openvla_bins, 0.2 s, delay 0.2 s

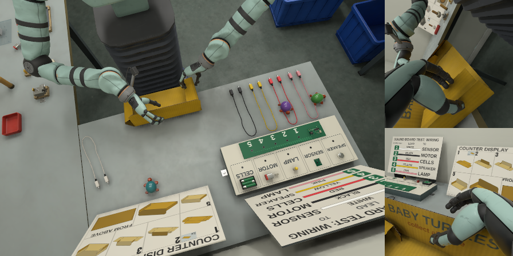R -123 -59 824, 76 19 62, 22 83 -52, 54, tips 13 6 105, 18 72 105, 4 73 105. L -8 -182 919, -5 59 81, 97 -17 18, 35, tips 13 -15 105, 18 -63 105, 3 -63 105. Base. Camera 853, -6 -33 -94

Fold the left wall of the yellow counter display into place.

128 128 128 128 128 128 103 128 131 128 128 123 128 128 121 128 128 128 128 128 128 128 110 128 128 128 128 128 128 128 128 128 128 128 128
